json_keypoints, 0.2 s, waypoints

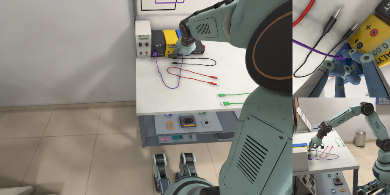R 633 -41 39, 53 -21 -82, 85 6 53, 18, tips 0 28 100, 12 4 145, -10 0 143. Base. Camera 74 206 451, 55 -4 -84, -7 -100 0
{"arm": {"points": [568.9, -16.4, 137.2, 616.4, -42.3, 28.4, 648.7, -39.9, 48.6], "thumb": [0.0, 28.3, 100.2], "index": [12.0, 4.0, 145.1], "middle": [-10.4, -0.3, 143.4]}, "base": [0.0, 0.0, 0.000]}

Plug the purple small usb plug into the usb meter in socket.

{"arm": {"points": [569.2, -16.8, 136.8, 623.2, -42.3, 32.2, 642.2, -40.9, 44.1], "thumb": [0.0, 28.2, 100.2], "index": [9.2, 5.1, 141.8], "middle": [-8.2, 2.4, 140.5]}, "base": [-0.3, 0.0, 0.000]}
